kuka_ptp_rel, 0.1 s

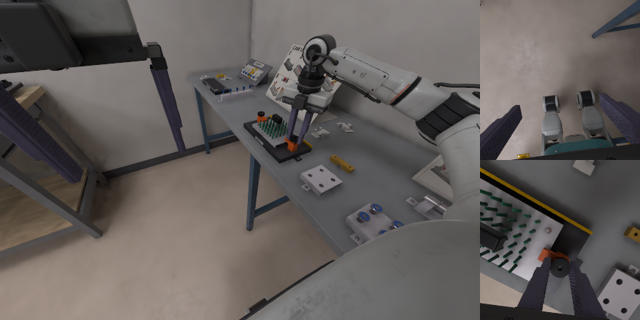R joints 90 63 -75 86 -92 105 -89, 483 -417 73, 0 -1 -100, -93 -37 0, 30. L joints 112 14 -68 90 -67 115 -94, 371 31 248, 0 0 -100, 0 -100 0, 128. Torso joints 278. Base. Head -26 43. Camera 144 -36 402, 66 -32 -68, -44 -90 0

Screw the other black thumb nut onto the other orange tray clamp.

R: PTP_REL {A1 -0.22, A2 -0.08, A3 0.36, A4 -0.08, A5 -0.11, A6 0.16, A7 11.78}
R: GRIP(0.0)
L: PTP_REL {A1 0.02, A2 -0.01, A3 0.01, A4 -0.06, A5 0.01, A6 0.03, A7 -0.03}
